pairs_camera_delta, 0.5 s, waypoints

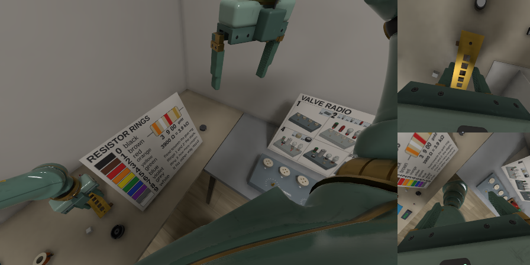R 91 -123 291, 0 64 77, 91 -32 26, 110. L -405 260 512, 0 64 77, 58 -63 52, 42. Base. Camera 607, 0 -64 -77

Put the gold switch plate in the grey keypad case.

R: position x=+0 y=+0 z=+0 | L: position x=+0 y=-40 z=-47 rotation rx=-0.1 ry=+0.0 rz=-0.1 grip=-10 | base forward=+0 left=+0 turn_left=+0.0
